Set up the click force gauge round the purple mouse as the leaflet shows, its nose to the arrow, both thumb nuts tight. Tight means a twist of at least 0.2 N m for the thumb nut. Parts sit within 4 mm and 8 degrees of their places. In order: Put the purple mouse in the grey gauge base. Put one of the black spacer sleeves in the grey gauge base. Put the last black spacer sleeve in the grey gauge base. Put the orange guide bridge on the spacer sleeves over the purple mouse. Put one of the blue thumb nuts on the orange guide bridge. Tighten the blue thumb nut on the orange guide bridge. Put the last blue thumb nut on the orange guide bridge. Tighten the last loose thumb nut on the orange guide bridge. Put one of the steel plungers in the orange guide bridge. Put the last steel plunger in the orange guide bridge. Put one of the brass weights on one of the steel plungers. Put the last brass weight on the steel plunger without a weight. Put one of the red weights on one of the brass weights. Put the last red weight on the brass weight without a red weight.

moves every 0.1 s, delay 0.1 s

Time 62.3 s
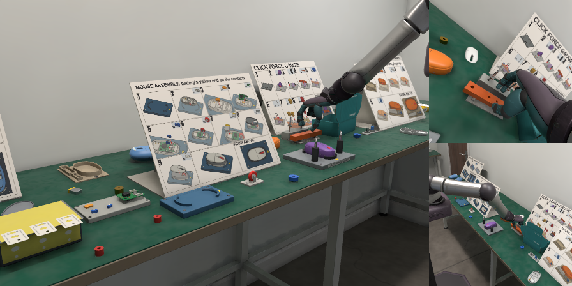C515 R586583614484597518437476574035t515522624i524572625m507571625r490540566l479540559e668473563

R500517498e504522499
R500516498e503521499
R501513499e502517499
R501508500
R500504499
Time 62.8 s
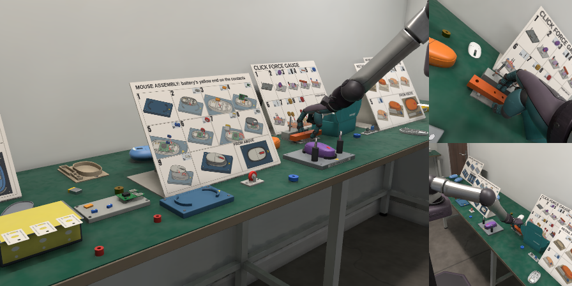C515 R587590614485597518436476573035t515522624i524572625m507571625r490540566l479540559e670481562

hold
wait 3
Rt500505500i500495500m500495500
hold
Ri500495500m500495500
Rt500504500i500495500m499500500
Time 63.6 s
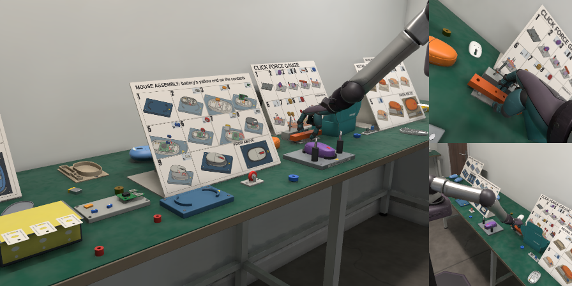C515 R586591613484597518436476573028t515525624i524568625m507568625r490540566l479540559e670482562

Rt500504500i500499500m500501500
Rt500505499i499497499m500497499
Rt502517495i498491497m500490497r500501498l500500498
Rt503529489i497484495m499484494r500500497
R500494499t504532486i498482494m499484493r500500497l500500497
R501484499t504533486i498482494m499483493r500500497
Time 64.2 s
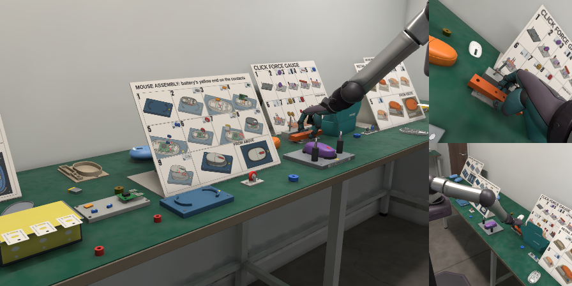C515 R586591613484597518436476573021t515529624i523565625m506565625r490540564l479540557e669482562

R501472496r500500497l501501498
R502462491r500500497l501501498
R502458476r500500497l500501498
R503460458
R503466440r500501497l500500498e509464494
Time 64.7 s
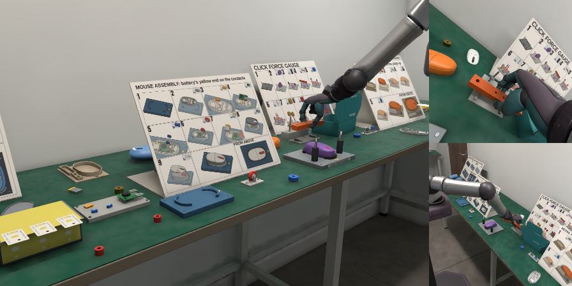C515 R587578609484597519436476573021t515529624i524564625m506564625r490540559l479541554e670471562

R503474429e509473494
R503479423l500501498
R503482421
R503483421r499501499l500501499
R503483421e497494500
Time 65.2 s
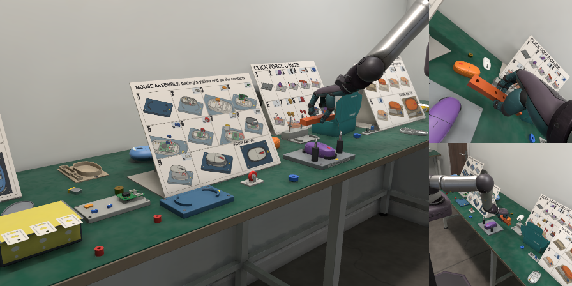C515 R588568581484597519436475573020t515529624i524564625m506564625r490541557l478542551e673459560

R503487426499499500500e496504501
R504494434m499485494r500502499
R504505449
R503514467
R501515482
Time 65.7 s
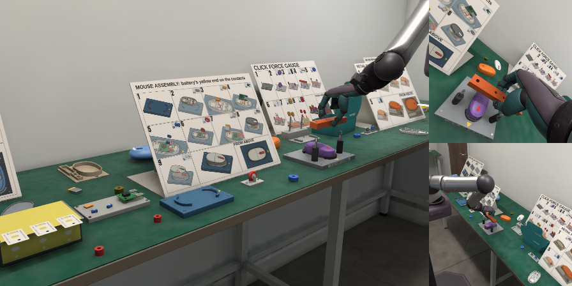C515 R589566554484597518436476573020t515529624i524564625m506564625r490543556l478542551e672461561

R500510492
hold
hold
hold
R499503500495500496500
R498505501492500493500
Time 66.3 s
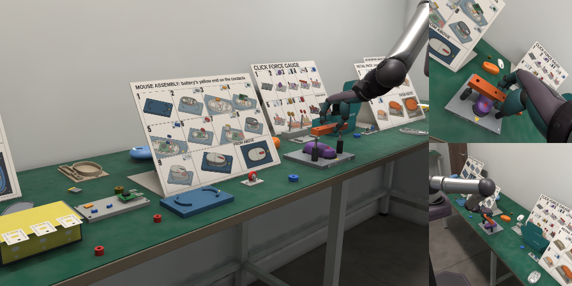C515 R589569551484597518436476573020t515529624i524564625m506564625r490543556l478542551e670466562

R498504501492500493500t503534485
R499501501
hold
hold
hold
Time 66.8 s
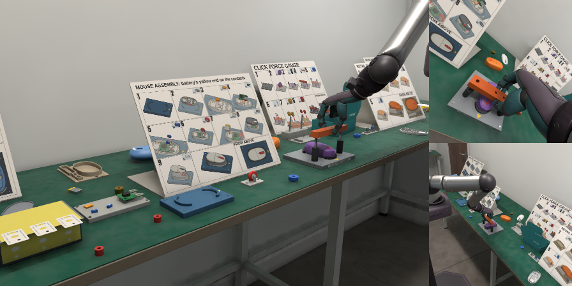C515 R589571551491599510435487574020t515529624i524564625m506565625r490543556l478542551e666461562

R500499499
R500499499501500501500
R500500499502500502500
R500502499
R501504499
R501505499501500500500e501509501
